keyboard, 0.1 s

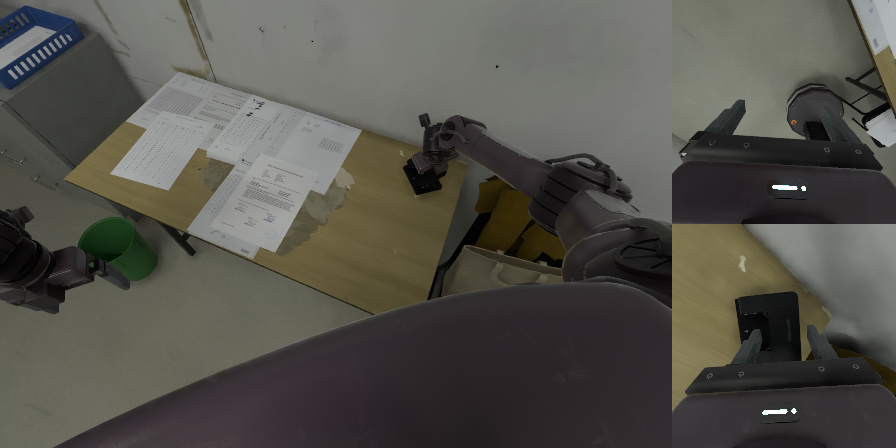R 286 736 616, 25 87 43, 89 -38 26, 66. L -442 566 174, 0 100 0, 93 0 36, 110. Camera 808, 0 87 49, 100 0 0

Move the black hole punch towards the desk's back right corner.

R> a4 r16 s8
